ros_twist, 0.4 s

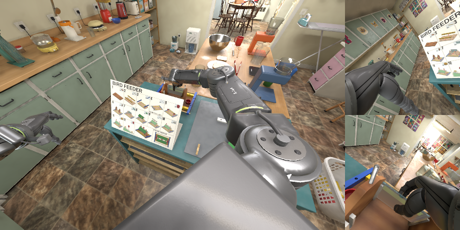R 662 -450 89, 13 5 -99, 55 -83 3, 22, tips 13 22 105, 20 56 105, 6 57 105, -8 34 55, -18 33 50. L 533 172 276, 25 -7 -97, -93 25 -26, 81, tips 13 10 103, 18 -89 104, 3 -90 105, -11 -90 102, -24 -88 86. Base. Head -35 52. Camera 116 -43 640, 50 -35 -79, -57 -82 0

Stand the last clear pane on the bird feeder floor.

right_twist: {linear: {x: -0.001, y: 0.001, z: 0.093}, angular: {x: 0.00, y: 0.00, z: 0.00}}
right_gripper: {position: 0.022}
right_thumb: {thumb_x: 0.000, thumb_y: 0.000, thumb_z: 0.000}
right_index: {index_x: 0.000, index_y: 0.000, index_z: 0.000}
right_middle: {middle_x: 0.000, middle_y: 0.000, middle_z: 0.000}
right_ring: {ring_x: 0.000, ring_y: 0.000, ring_z: 0.000}
right_little: {little_x: 0.000, little_y: 0.000, little_z: 0.000}
left_twist: {linear: {x: 0.000, y: 0.000, z: 0.000}, angular: {x: 0.00, y: 0.00, z: 0.00}}
left_gripper: {position: 0.081}
left_thumb: {thumb_x: 0.000, thumb_y: 0.000, thumb_z: 0.000}
left_index: {index_x: 0.000, index_y: 0.000, index_z: 0.000}
left_middle: {middle_x: 0.000, middle_y: 0.000, middle_z: 0.000}
left_ring: {ring_x: 0.000, ring_y: 0.000, ring_z: 0.000}
left_little: {little_x: 0.000, little_y: 0.000, little_z: 0.000}
cmd_vel: {linear: {x: 0.000, y: 0.000}, angular: {z: 0.000}}
head: {pan: 0.00, tilt: 0.00}
